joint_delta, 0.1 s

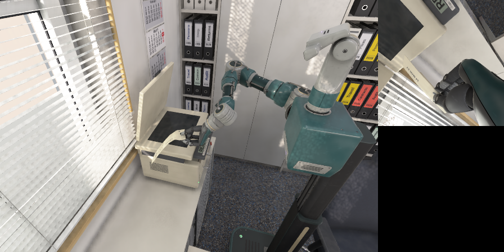R joints 97 33 -101 128 46 -79 -87, 527 -4 484, 97 17 -17, -17 -2 -98, 0, tips 15 40 124, 21 51 126, 4 50 125, -13 49 121, -27 49 109. Torso joints 882. Camera 308 664 1076, 22 -76 -61, -96 -28 0

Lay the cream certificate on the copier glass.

R510571497486511513469500t500517494i499488495m500498499r500498499l500500500
